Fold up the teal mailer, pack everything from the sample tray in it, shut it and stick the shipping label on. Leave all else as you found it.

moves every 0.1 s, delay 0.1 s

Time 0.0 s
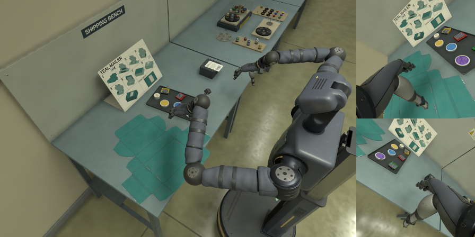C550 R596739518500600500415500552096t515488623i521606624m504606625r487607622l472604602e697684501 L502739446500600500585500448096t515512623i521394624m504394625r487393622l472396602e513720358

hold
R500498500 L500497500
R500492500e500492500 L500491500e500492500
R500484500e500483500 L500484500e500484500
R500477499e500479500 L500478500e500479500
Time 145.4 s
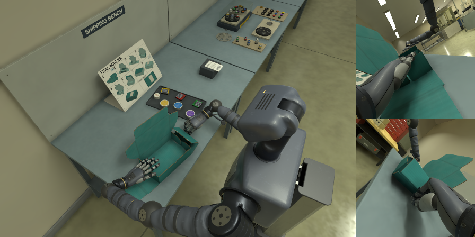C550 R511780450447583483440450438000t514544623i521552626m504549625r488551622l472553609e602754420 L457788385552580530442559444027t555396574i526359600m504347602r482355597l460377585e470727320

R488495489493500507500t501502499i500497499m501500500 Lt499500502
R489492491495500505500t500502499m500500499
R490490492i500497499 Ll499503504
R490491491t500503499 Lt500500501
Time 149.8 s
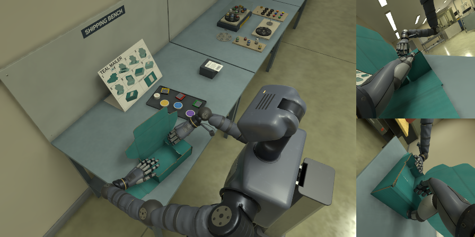C550 R494770433458589515431479430056t515511624i521582625m504582625r487583622l473585609e599755419 L458788385553579530443560444028t554396574i526359601m504347602r482355597l460377585e470726322

Lt503503503l500507508
Lt502503503
hold
L504512496
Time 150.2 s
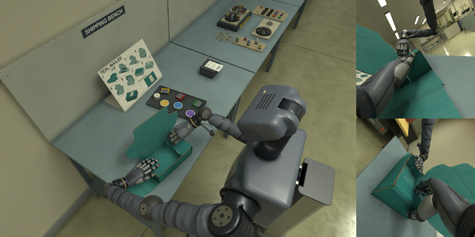C550 R494770433458589515431479430056t515511624i521582625m504582625r487583622l473585609e599755419 L458788385553579530442560444028t554396574i526359601m504347602r482355597l460376584e471724325

R498503501502500498500t500506500i500497500m500499500r500494500l500494500 Lt503502502l499508508
R498506502505500495500t501518498i500491499m500496499 Lt502502502
R497509502507500493500t502530494i500484498m500492499 Lt502502502l499508508
R497511501506500492500t503538488i499480496m500490498
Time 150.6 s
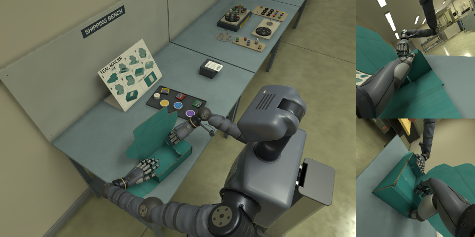C550 R495772434462590520431486429046t515517624i521577625m504579625r487578622l473580609e597755421 L458788385553579530442559444028t554396574i526359601m504347602r482355597l460378586e470725324

R496512500505500491500t503533489 Ll500507507
R494512498506500491500t504528491i500487497m500490499r500494500l500494500 Lt503502502
R492513497505499491500r500491500l500491500 Ll500506507
R491514497503499492500t503519495i500495500m500496500 L501513495l500506507
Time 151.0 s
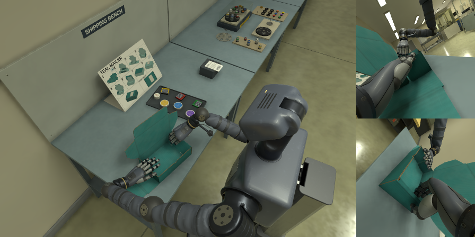C550 R496775435474592529429502430018t514531621i520561622m504567623r487574622l473576609e593754423 L458788385553580530442559444028t554396575i526359601m504347602r482355597l459378586e470725324

R492514498502499494500t503517495i500500501m500501500 Lt501502502l501507507
R493513499500500495500t502513497i500503501m500503501
R494513500t502512497 Lt501501501
R495512501497500499500t502511497i500501500 Lt502502502l501507507
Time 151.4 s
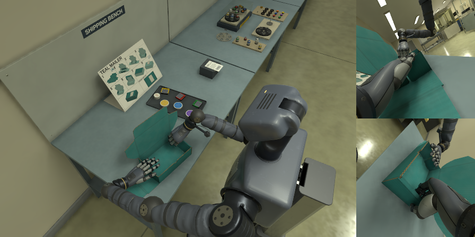C550 R495779436482593532430510430019t515530622i521562623m504567624r487568622l473571609e590754424 L458788385553580530442559444028t554396574i526359601m504347602r482355597l460378586e470725324

R496511501496500500500t503521493i500494498m500498499 L503512496l500506507
R497510502496500502500t503527489i500490496m500496498 Lt501501502l500506507
R497509502497499503500t504530487i500488496m500493498 Lt499501502
R496507500498499503500t504528488i500490497m501492499r500495500l500495500 Lt498501502
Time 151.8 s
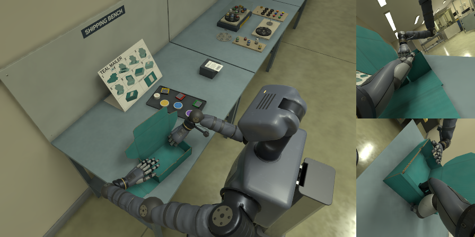C550 R495782438481594528429506429010t515536621i521556621m504565622r487568622l473571609e592754424 L458788385553580530442559444027t554396574i526359601m504347602r482355597l460377584e470725324

R495506498499500503500r500494500l500494500 Lt497500503
R495506498499500503500t504527488i499490497m500495499r500494500l500494500
R495506499499499503500i499489497 Lt497500502
R495506499499499503500t504527487 Lt498501502
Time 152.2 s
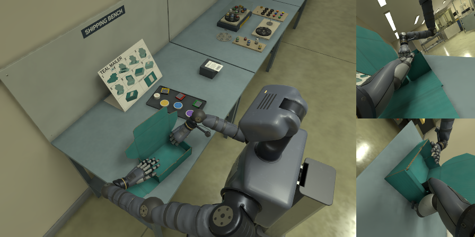C550 R496782438476593527429502429004t515539621i521557622m504558622r487562622l473564609e594754423 L458788385553580530442559444026t552395575i526359601m504347602r482355597l459377585e470725324

R495506499500500503500 Ll502508509
R495507499502500503500 Lt502502501
R495507499502500502500 Lt501501501
Lt502501501l502508508
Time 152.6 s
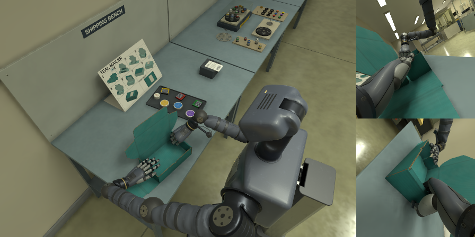C550 R496782438471591529430500429004t515539621i521557623m504559622r487561622l473563609e596754422 L458787385553580530442559444027t552395575i526359600m504347602r482355597l460377585e470725324

R495506500i499488495 Lt501501501
Lt500501501l502508508
hold
Lt499501502l501507508
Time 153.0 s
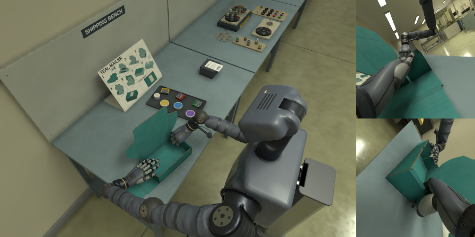C550 R496782438471591529430500429004t515539621i521557623m504559622r487561622l473563609e597754422 L458788385553580530442559444027t552395574i526359600m504347602r482355597l461378586e470725324

hold
Rt504524489i499490496m500497499 Ll501507508
Rt503520492i500492497m500498500 Ll501507508
Rt503517493i500493498m500499500 Lt500500501l501508508
Rt503515494i500494498
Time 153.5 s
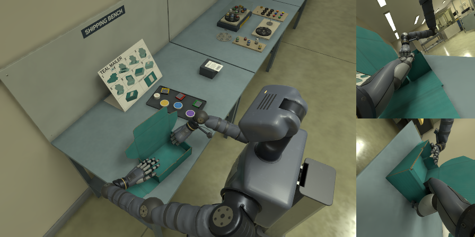C550 R496782438471591529430500429004t515539621i521558623m504559623r487561622l473563609e597754422 L458787385553580530442559445027t552396575i526359600m504347602r482355597l460376584e470725323

Rt502512496i500495499m501500500 Lt499500501
Rt502511497i500496499 Ll500507507
Lt499501501
Rt502511496i499497499
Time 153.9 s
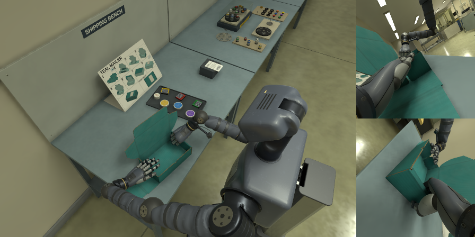C550 R496782439471591529430500429005t515538622i521558623m505559623r487561622l473563609e596754422 L458788385553580530442559444026t552395574i526359600m504347602r482355597l461378586e470725323

Rt502513496i499494499m499497500r500496500l500496500 Lt500501501
hold
Rt501509497i500496499m500499500r500498500l500498500
Rt500503499i500499499m501500499r500502500l500502500
Rt500500499i500501499m501502499r500503500l500504500 Lt500501502
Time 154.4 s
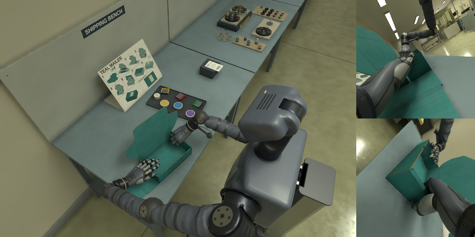C550 R495782438471591529430500429005t515538622i521557624m504558624r487559622l473560609e596754422 L458788385553580530442559444027t552395574i526359600m504347602r482355597l460378586e470725323

Ri500501500r500503500
hold
Rm500500501 Ll499507507
hold
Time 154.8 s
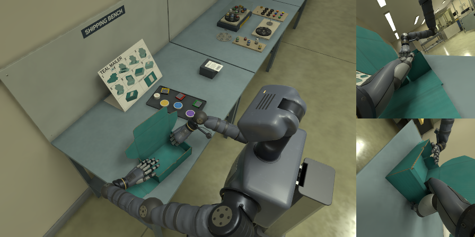C550 R495783438471591529430500429010t515535622i521559624m505560623r487562622l473564609e596755422 L458788385553580530442559445027t552395574i526359600m504347602r482355597l461378586e470725323

Rt501504499m500499500 Lt499501502
Ri500499499 Ll499507508
R498502500t501505499
Ll499507508
Lt500501502l500507508
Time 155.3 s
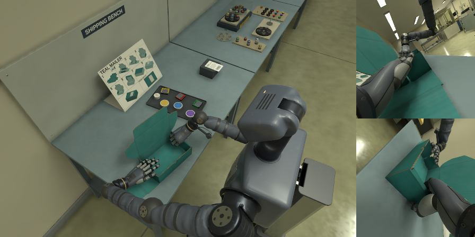C550 R495783438471591529430500429009t515535622i521560623m505560623r487562622l473564609e596755422 L458788385552580530441560445027t551395574i526359600m504347602r482355597l460376584e470725323

R498501500501500501500t501506499i500498500 Ll500508509
R497495501505500505500
R497490501509500509500t501506499
R497491502511500512500t501507498 Ll499510511
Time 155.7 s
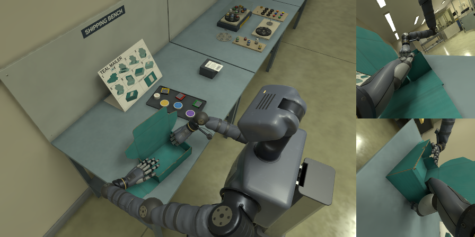C550 R495781439465587535430500429008t517536623i521559624m505560623r487562622l473564609e599755420 L458788385552580531441560445027t552395575i526359600m504347602r482355597l460375583e470725323

R496495502510500511500t500506498i500498499 Ll499510511
R496502502506500506500t499506498 L504513497l499511511
R496508502
R496511502501500501500t498506498
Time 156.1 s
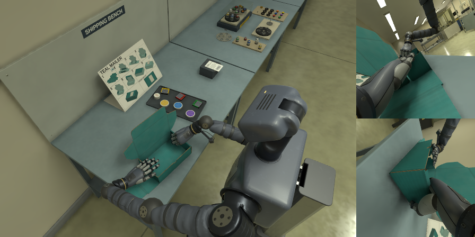C550 R494781439457579543430500429007t518537623i521559623m505560623r487562622l473564609e604755416 L458788385552579531442560445027t551395575i526359600m504347602r482355597l460378586e470725323

R496509501t497506497 Ll499507507
R497505500
Rt497507497
Lt500500501l500507507
hold
